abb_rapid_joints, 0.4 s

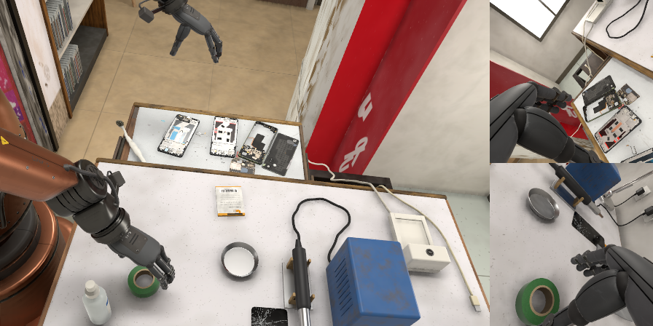R joints 18 47 11 113 -130 36 125, 523 -232 142, -1 0 -100, 94 -34 -1, 81, tips 13 -10 103, 18 89 104, 3 90 105, -11 90 102. L joints -11 30 -19 105 -34 10 23, 561 216 304, 0 0 -100, -100 0 0, 81, tips 13 10 103, 18 -89 104, 3 -89 105, -11 -90 102. Torso joints 190. Camera 607 -564 836, 11 66 -75, 99 1 15
T_ROB_R: MoveAbsJ [18.3,47.1,11.3,113.2,-130.4,36.2,124.8], vmax, fine, tool0;
T_ROB_R: g_MoveTo 80.6;
T_ROB_R: Set_thumb [12.5,-10.4,103.3];
T_ROB_R: Set_index [17.8,89.0,104.3];
T_ROB_R: Set_middle [3.3,89.6,105.3];
T_ROB_R: Set_ring [-10.6,89.9,102.2];
T_ROB_L: MoveAbsJ [-11.2,29.5,-19.0,105.0,-33.7,9.5,22.5], vmax, fine, tool0;
T_ROB_L: g_MoveTo 80.6;
T_ROB_L: Set_thumb [12.6,10.3,103.3];
T_ROB_L: Set_index [17.8,-89.0,104.3];
T_ROB_L: Set_middle [3.3,-89.5,105.3];
T_ROB_L: Set_ring [-10.6,-90.1,102.1];
Set_torso [189.8];

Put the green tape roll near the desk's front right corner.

T_ROB_R: MoveAbsJ [19.7,49.5,12.0,112.8,-133.7,38.0,127.3], vmax, fine, tool0;
T_ROB_R: g_MoveTo 76.3;
T_ROB_R: Set_thumb [12.5,-7.4,104.3];
T_ROB_R: Set_index [17.7,85.5,105.4];
T_ROB_R: Set_middle [3.3,85.6,105.3];
T_ROB_R: Set_ring [-10.5,85.9,102.2];
